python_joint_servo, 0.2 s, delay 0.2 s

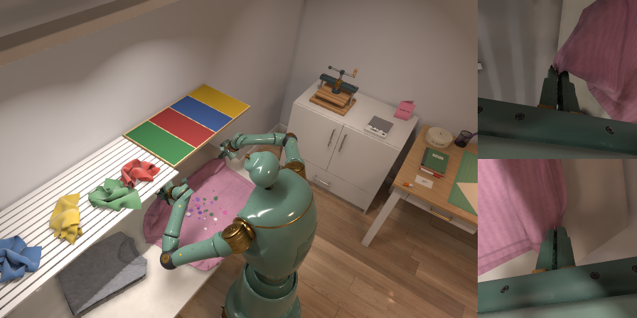R joints 83 60 -70 114 85 -83 -8, 589 -261 875, 51 13 -85, 86 -10 50, 3. L joints 63 40 -41 125 61 -115 -7, 606 217 966, 82 4 -57, -57 11 -81, 4. Torso joints 210. Base. Camera -282 897 2302, 38 -60 -70, -80 -60 8
right.servo_j([1.450, 1.040, -1.229, 1.982, 1.477, -1.444, -0.140])
right.gripper.move(0.003)
left.servo_j([1.105, 0.691, -0.710, 2.184, 1.067, -2.010, -0.119])
left.gripper.move(0.004)
torso.move(0.210)
base.move(0.000, 0.000, 0.000)

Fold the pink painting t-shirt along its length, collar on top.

right.servo_j([1.458, 1.053, -1.239, 2.031, 1.466, -1.482, -0.179])
right.gripper.move(0.004)
left.servo_j([1.082, 0.702, -0.664, 2.262, 1.160, -2.105, 0.053])
left.gripper.move(0.006)
